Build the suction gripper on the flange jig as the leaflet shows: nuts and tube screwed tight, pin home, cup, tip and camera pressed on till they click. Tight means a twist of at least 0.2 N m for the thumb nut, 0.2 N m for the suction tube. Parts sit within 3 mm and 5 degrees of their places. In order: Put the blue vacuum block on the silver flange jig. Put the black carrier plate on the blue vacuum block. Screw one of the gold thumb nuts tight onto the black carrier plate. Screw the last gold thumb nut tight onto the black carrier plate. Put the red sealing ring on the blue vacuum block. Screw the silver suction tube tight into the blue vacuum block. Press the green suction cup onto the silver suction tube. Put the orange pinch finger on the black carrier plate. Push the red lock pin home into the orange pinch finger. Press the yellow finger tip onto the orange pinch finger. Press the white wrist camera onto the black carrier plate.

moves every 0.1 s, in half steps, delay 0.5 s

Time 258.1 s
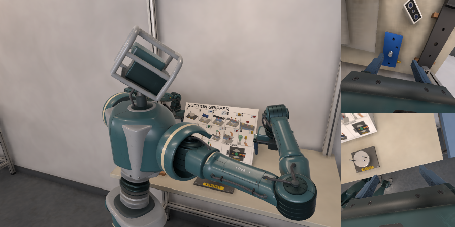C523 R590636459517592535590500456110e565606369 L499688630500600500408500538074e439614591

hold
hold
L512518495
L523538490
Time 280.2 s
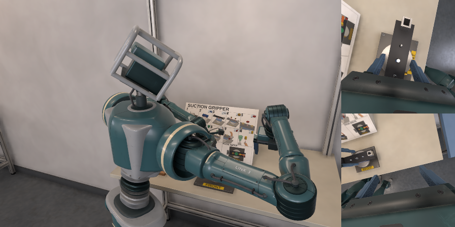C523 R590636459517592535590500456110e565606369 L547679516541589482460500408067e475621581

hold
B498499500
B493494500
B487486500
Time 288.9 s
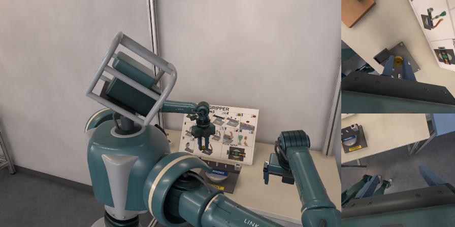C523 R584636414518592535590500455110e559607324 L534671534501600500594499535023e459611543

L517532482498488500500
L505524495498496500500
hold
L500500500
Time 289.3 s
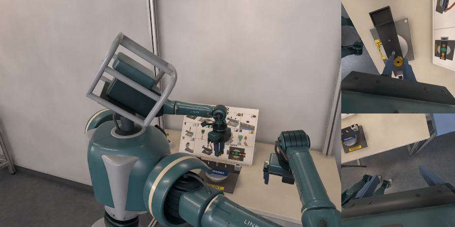C523 R584636414518592535590500455110e559607325 L550670517501600500576499565023e477611534

hold
hold
hold
hold
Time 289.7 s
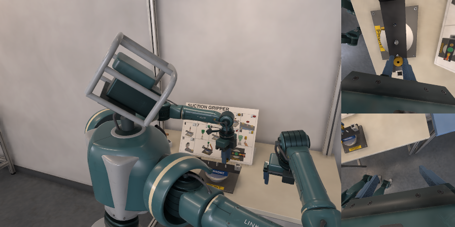C523 R584636414518592535590500456110e559607325 L555675512501600500567500574023e482614530

L500510500
L499520498
L499522498
L500518498
L500516500
L500516500
hold
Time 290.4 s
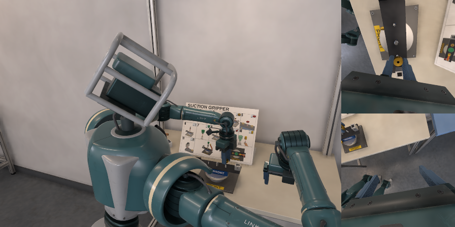C523 R584636414518592535590500455110e559607325 L555677512501600500567500574023e483614530

hold
hold
L500502500502544500500
L500502500502588500500
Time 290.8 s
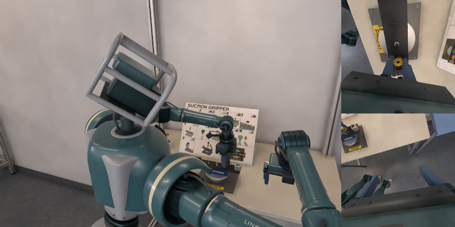C523 R584636414518592535590500455110e559607325 L555680511501600500567499574023e483616529

L500502500500608500500
L500502500500608500500
L500502500500608500500
L500502500500610500500
L500502500500610500500
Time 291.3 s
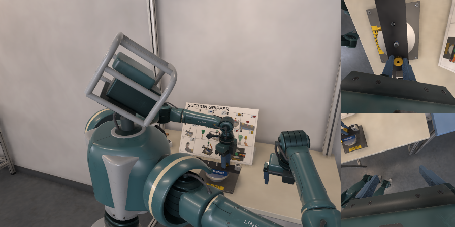C523 R584636414518592535590500455110e559607325 L555681511501600500575499566023e483617529

L500502500500608500500
L500502500500608500500
L502502500500610500500
L502502500500610500500
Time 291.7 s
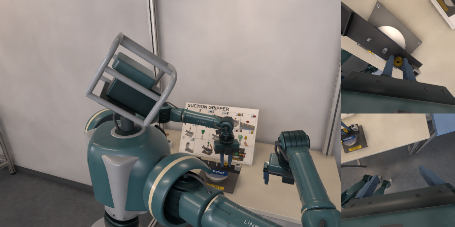C523 R584636414518592535590500455110e559607325 L555681511501600500600499493023e483616529

L502502500500610500500
L502502500500608500500
L502502500500608498500
L502502500500608498500
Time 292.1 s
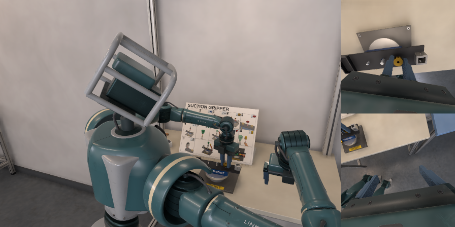C523 R584636414518592535590500455110e559607325 L555681511501600500565499424023e483616529

L502502500500610500500
L500502500500610500500
L500502500500608500500e500492500
L500502500500608500500
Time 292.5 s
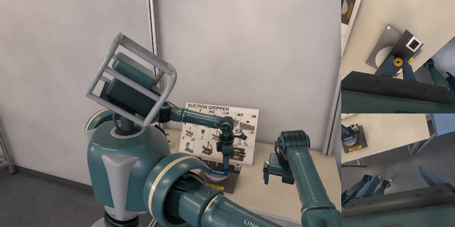C523 R584636414518592535590500455110e559607325 L555681511500600500490500401023e483616529

L500502500500610500500
L500502500500610500500
L500502500500610500500
L500502500500608500500
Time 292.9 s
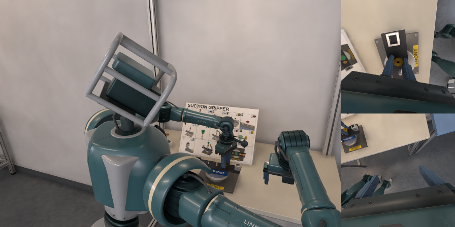C523 R584636414518592535590500455110e559607325 L555681512501600500422500438023e483615529

L500502500500608500500
L500502500500610500500
L500502500500610500500
L500502500500608500500
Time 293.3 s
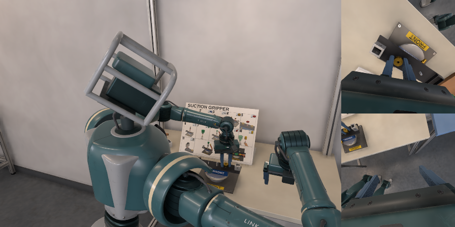C523 R584636414518592535590500455110e559606324 L555681512501600500401501513023e483614529

L500502500500602500500
L500502500500566500500
hold
hold
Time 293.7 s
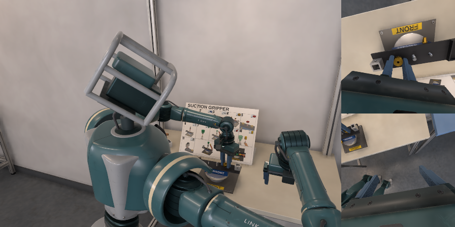C523 R584636414518592535590500455110e559606324 L555681512501600500440500580023e483614529

hold
L500502500500500500515
L500502500500500500508
hold
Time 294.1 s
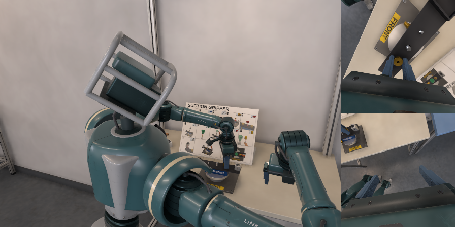C523 R584636414518592535590500455110e559606324 L555681511501600500503500600023e483614529

hold
L500498500500474500500
L500498500500430500500
L500500500500400500500
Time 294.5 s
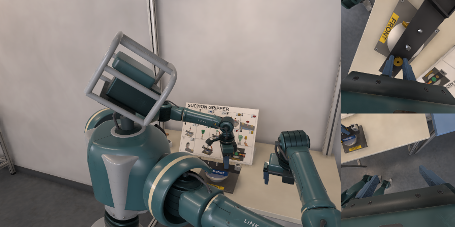C523 R584636414518592535590500455110e559606324 L555682511501600500505500600028e484614529

L500500500500390500500
L500500500500388500500
L500500500500388500500
L500500500500388500500e500496500
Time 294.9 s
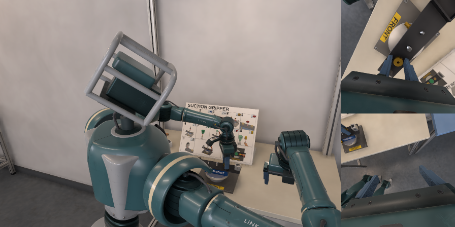C523 R584636414518592535590500455110e559606324 L555682511501600500491500600031e484614529

L500500500500388500500
L500498500500388498500
L500500500500388498500
L500500500500388500500
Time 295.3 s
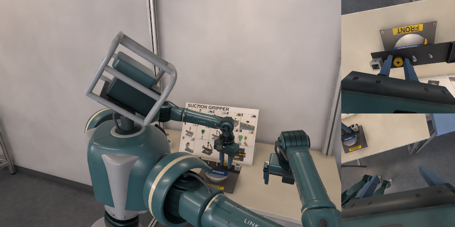C523 R584636414518592535590500455110e559606324 L555682511500600500422500563031e483615529

L500500500500388500500
L500500500500388500500
L500500500500388500500
L500500500500388500500
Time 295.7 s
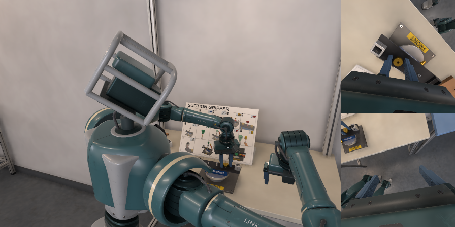C523 R584636414518592535590500455110e559606324 L555682511501600500401501486031e483614529

L500500500500388500500
L500502500500388500500
L500500500500386500500e498494501
L500500500500388500500
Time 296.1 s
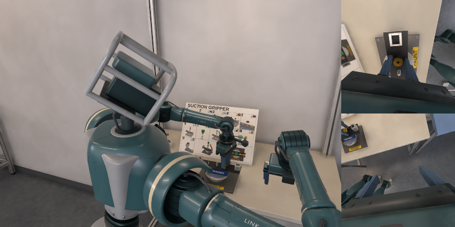C523 R584636414518592535590500455110e559606324 L555682511501600500443501418031e483615529

L500498500500388500500
L500500500500388500500
L500500500500388500500
L500500500500388500500
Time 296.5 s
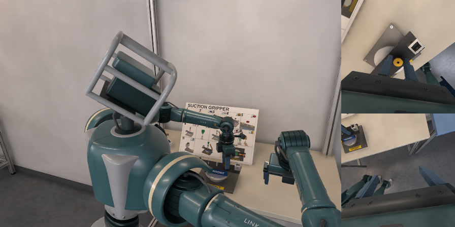C523 R584636414518592535590500455110e559606324 L555682511500600500522500402031e483616529

L500500500500388500500
L500500500500388500500
L500500500500388500500
L500500500500388500500
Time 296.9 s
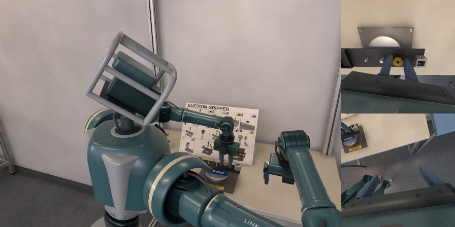C523 R584636414518592535590500455110e559606324 L556681511501600500586499449031e483615529

L500500500500388500500
L500500500500412500500
L500500500500456500500
hold
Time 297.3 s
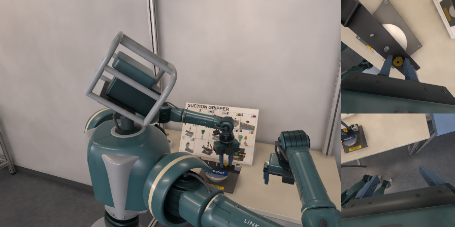C523 R584636414518592535590500455110e559606324 L555681511501600500596499529031e483616529

hold
L500500500500500500469
hold
hold
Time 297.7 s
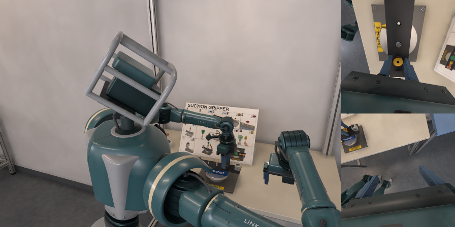C523 R584636414518592535590500455110e559606324 L555681511501600500555500583031e483617529

hold
L500500500500526500500
L500500500500568500500
L500500500500600500500
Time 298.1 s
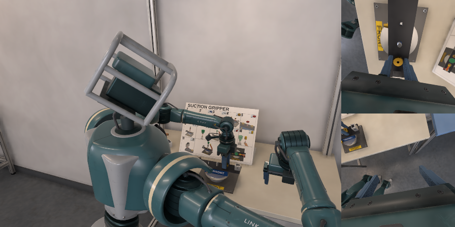C523 R584636414518592535590500455110e559606324 L555681511501600500554500584024e483617529

L500500500500610500500
L500500500500612500500
L500500500500612500500
L500500500500612500500
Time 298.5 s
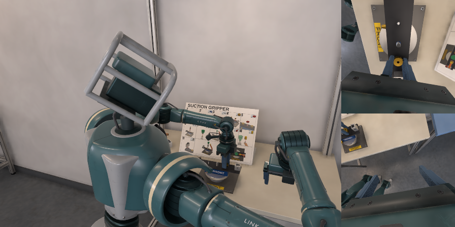C523 R584636414518592535590500455110e559606324 L555681511501600500565500576023e483617529

L502500500500612500500
L502500500500612500500
L502500500500614500500
L502500500500614500500
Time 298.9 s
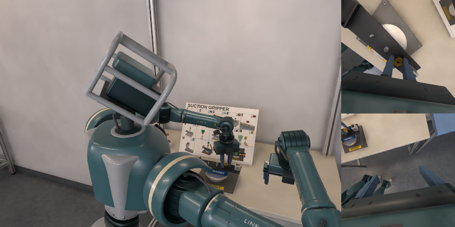C523 R584636414518592535590500455110e559606324 L555682511501600500600499507023e483617529

L502500500500612498500
L502500500500612498500
L502500500500612500500
L502500500500612500500
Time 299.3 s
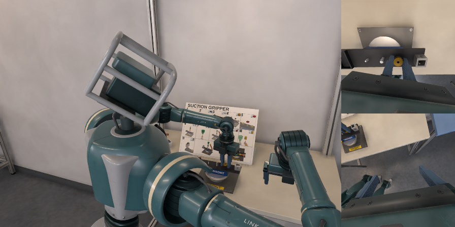C523 R584636414518592535590500455110e559606324 L555682511500600500573500432023e483616529

L502500500500612500500
L502500500500612500500
L502500500500612500500
L502500500500612500500
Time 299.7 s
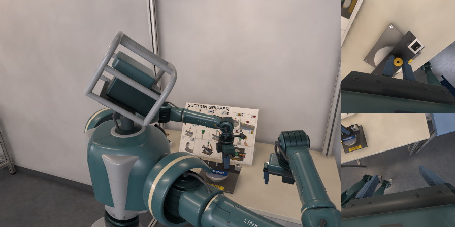C523 R584636414518592535590500455110e559606324 L555682511500600500499500400023e483616529

L500500500500612500500
L500500500500614500500
L500500500500614500500
L500500500500612500500
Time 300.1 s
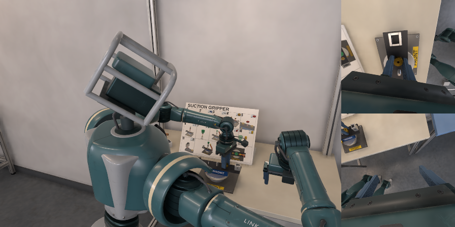C523 R584636414518592535590500455110e559606324 L555682512500600500426500433023e483615529

L500500500500612500500
L500500500500612500500
L500500500500612500500
L500500500500612500500
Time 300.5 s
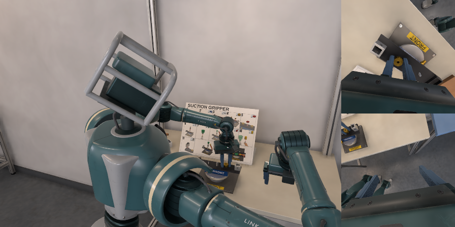C523 R584636414518592535590500455110e559606324 L555682512501600500400501509023e483615529

L500500500500612500500
L500500500500588500500
L500500500500544500500
hold
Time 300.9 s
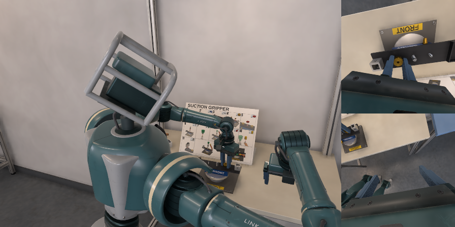C523 R584636414518592535590500455110e559606324 L555682512501600500438501579023e483615529

hold
L500500500500500500515
L500500500500500500508
hold
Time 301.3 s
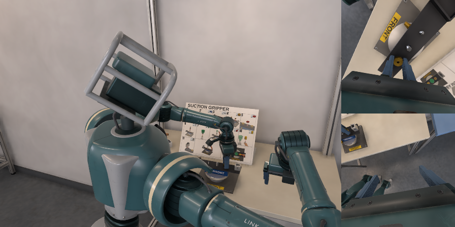C523 R584636414518592535590500455110e559606324 L555682511501600500503500600023e483615529

hold
L500500500500492500500
L500500500500454500500e504490499
L500500500500414500500
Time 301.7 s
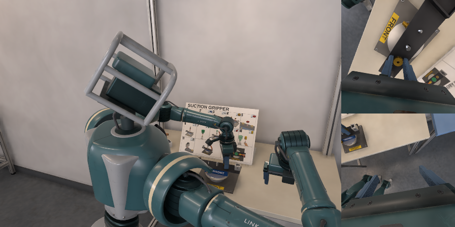C523 R584636414518592535590500455110e559606324 L555682511501600500505500600030e483615529

L500500500500392500500
L500500500500388500500
L500500500500388500500
L500500500500388500500
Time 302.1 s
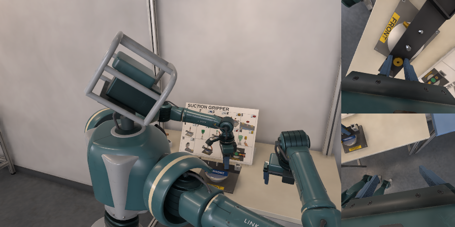C523 R584636414518592535590500455110e559606324 L555682511501600500503500600031e483615529

L500500500500388500500
L500500500500388500500
L500500500498388500500
L500500500500388500500
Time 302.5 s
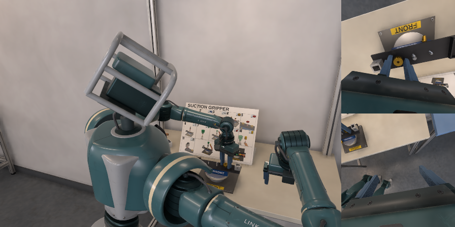C523 R584636414518592535590500455110e559607324 L556682512501600500429500571031e484614529

L500500500500388500500
L500500498500388500500
L500500500500388500500
L500500500500388500500
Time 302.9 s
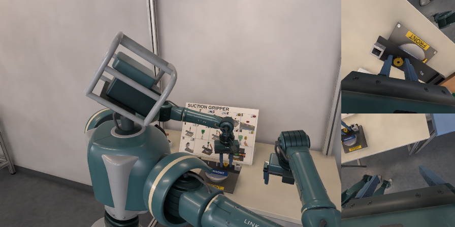C523 R584636414518592535590500455110e559607324 L556682511501600500400501496031e484614529

L500500500500388500500
L500500500500388500500
L500500500500388500500
L500500500500388500500
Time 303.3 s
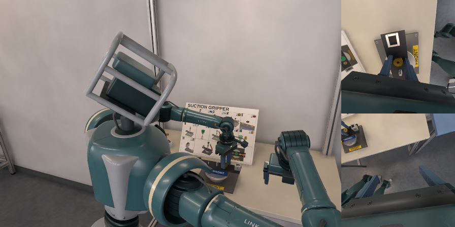C523 R584636414518592535590500455110e559607324 L556682511500600500435500424031e484615529

L498500500500388500500
L498500500500388500500
L500500500500388500500
L502500500500388500500
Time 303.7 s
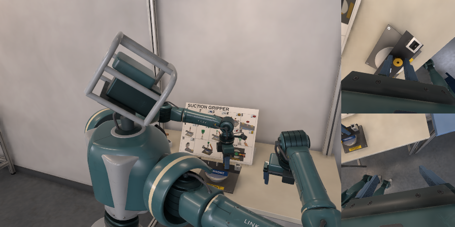C523 R584636414518592535590500455110e559607324 L556682511501600500501500400031e483615529

L502500500500388500500
L500500500500388500500e500496500
L500500500500388500500
L500500500500388500500
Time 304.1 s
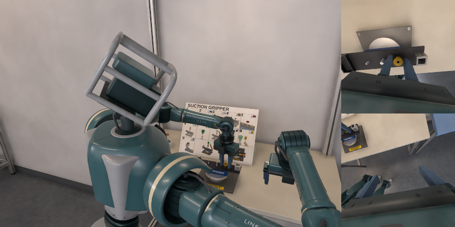C523 R584636414518592535590500455110e559607324 L555682511501600500580499441031e483616529

L500500500500386502500
L500500500500394500500
L500500500500434500500
L498500500500476500500
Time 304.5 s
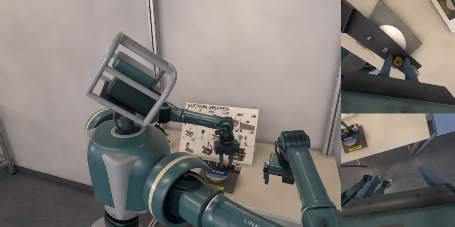C523 R584636414518592535590500455110e559606324 L556682511501600500598499519031e483616529

L500500500
L500500500500500500469
hold
hold
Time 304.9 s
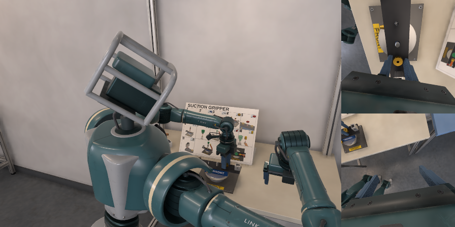C523 R584636414518592535590500455110e559606324 L556682511501600500558499582031e483617529

hold
L500500500500508500500
L500500500500546500500
L500500500500588500500
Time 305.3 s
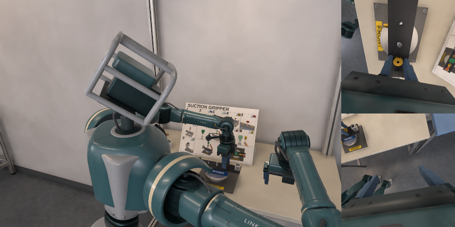C523 R584636414518592535590500455110e559606324 L555682512501600500554499584029e483617529

L500500500500608500500
L500500500500610500500
L500500500500612500500
L500500500500612500500
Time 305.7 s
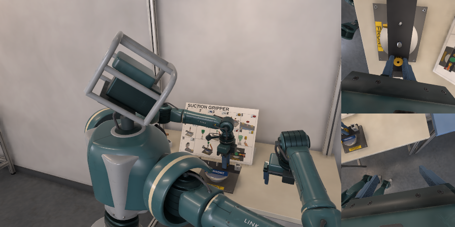C523 R584636414518592535590500455110e559606324 L555682511501600500559499581023e483617529

L500500500500612500500
L500500500500612500500
L502500500500612500500
L502500500500612500500
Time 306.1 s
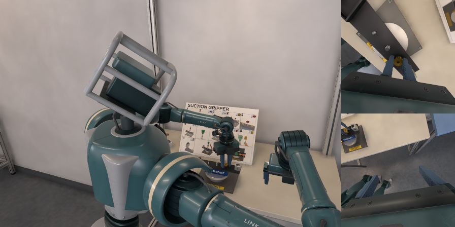C523 R584636414518592535590500455110e559606324 L555682511501600500599499517023e483617529

L502500500500614500500
L502500500500614500500
L502500500500612500500
L502500500500612498500
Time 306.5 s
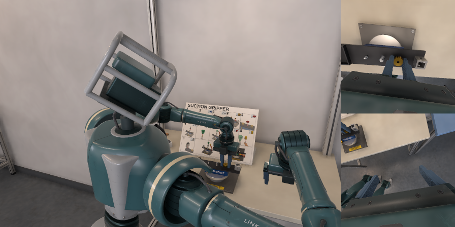C523 R584636414518592535590500455110e559606324 L555682511501600500580499439023e483616529

L502500500500612498500
L502500500500612500500
L502500500500612500500
L502500500500612500500
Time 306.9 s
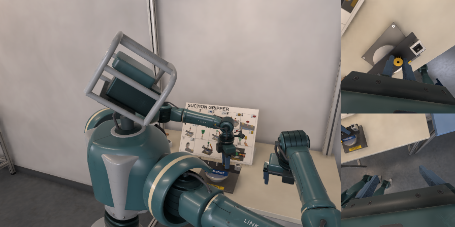C523 R584636414518592535590500455110e559606324 L555682511500600500509500400023e483616529

L500500500500612500500
L500500500500612500500
L500500500500612500500
L500500500500614500500
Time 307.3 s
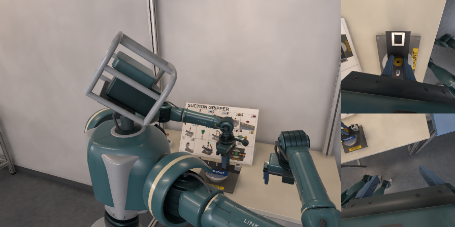C523 R584636414518592535590500455110e559606324 L555682512500600500433500425023e483615529

L500500500500614500500
L500500500500612500500
L500500500500612500500
L500500500500612500500
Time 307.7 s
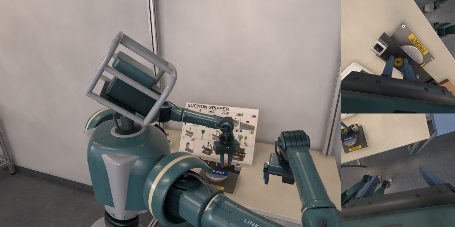C523 R584636414518592535590500455110e559606324 L555682512501600500400501498023e483615529

L500500500500612500500
L500500500500604500500
L500500500500566500500
L500500500500526500500
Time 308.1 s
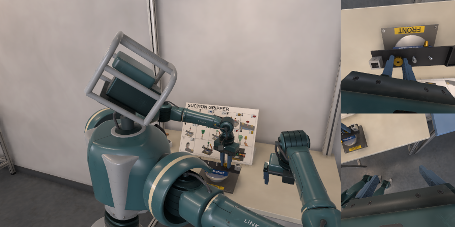C523 R584636414518592535590500455110e559606324 L555682512501600500431500572023e483615529

hold
hold
L500500500500500500515
L500500500500500500508
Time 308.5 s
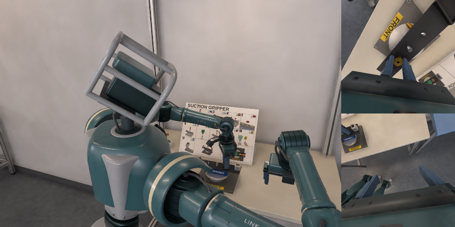C523 R584636414518592535590500455110e559606324 L555682511501600500500500600023e483615529

hold
hold
L500500500500492500500
L500500500500454500500
